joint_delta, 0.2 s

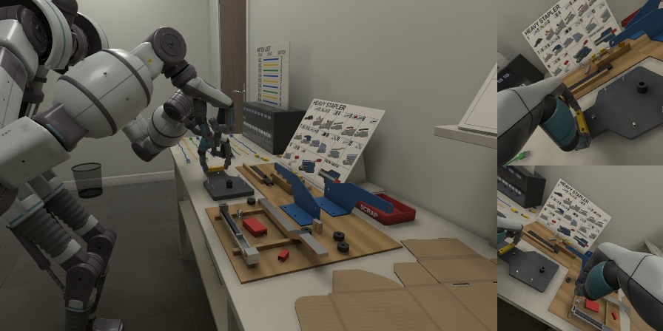R joints 33 55 2 135 54 -88 24, 558 -331 204, 0 0 -100, 98 22 0, 0, tips 20 49 154, 25 65 155, 9 54 92. L joints 49 13 -51 121 -7 -110 61, 572 -47 45, 0 0 -100, -97 -22 0, 35, tips 21 -19 153, 22 -93 154, 9 -56 79. Torso joints 468. Camera 534 -1143 385, 14 95 -30, 99 -14 0

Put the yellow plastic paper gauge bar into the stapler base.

Rt501503499i500499500m500500500 L497501499498499505501485t501485498i502515498m500501501
